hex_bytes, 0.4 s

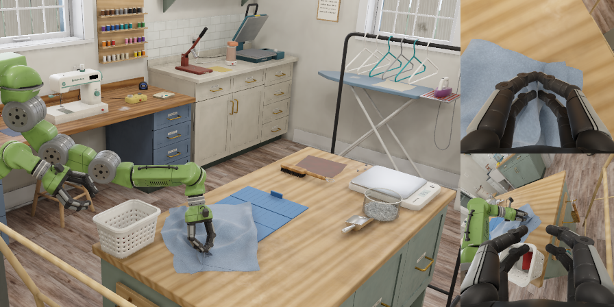R -402 746 1490, 85 53 -1, -31 48 -82, 28, tips 19 -22 146, 18 22 147, -18 22 147, -18 -22 147. L -46 968 1590, 20 90 -39, -92 3 -38, 0, tips 18 4 146, 18 -5 147, -18 -7 148, -18 6 148. Camera 1924, 2 36 93, 100 -5 0

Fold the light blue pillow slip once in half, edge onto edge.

800800800800800800C698008008008008008008008008008008008007C984C7F6800800800FFF800800800800800800800800800800800800
